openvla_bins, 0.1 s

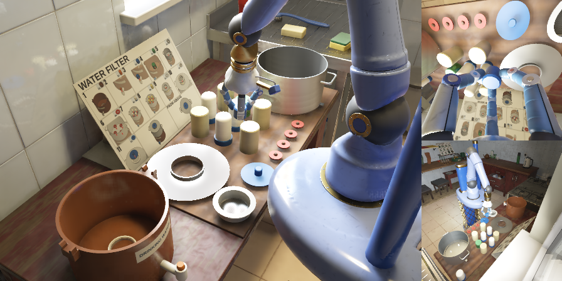R 80 -86 1093, 2 63 77, -89 36 -27, 30, tips 0 -22 147, 20 12 146, -19 12 146. Base. Camera 805, -1 -79 -62

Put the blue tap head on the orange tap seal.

123 137 116 127 118 120 27 128 128 128 128 128 128 128 128 128 128 128 128
